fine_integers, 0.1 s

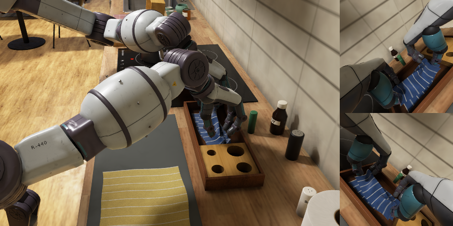R 811 123 969, 3 2 -100, 82 58 3, 30, tips 21 32 153, 30 83 155, 6 84 154. L 762 263 973, 3 0 -100, -100 -8 -3, 30, tips 21 -33 153, 30 -83 154, 5 -83 155. Base. Camera 840 -619 1483, -19 82 -53, 97 23 0
81074,12297,96888,14395,27727,446,3047,2144,3243,15333,2961,8301,15480,597,8359,15446,76155,26332,97317,-22961,21130,-275,3046,2123,-3254,15305,2975,-8329,15429,540,-8350,15467,0,0,0

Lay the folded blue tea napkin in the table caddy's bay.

80361,11820,97288,14402,27732,432,3033,2142,3256,15333,2958,8309,15478,594,8310,15419,75429,25955,97817,-22942,21104,-314,3098,2131,-3216,15350,2979,-8336,15427,535,-8399,15448,-19,10,-3
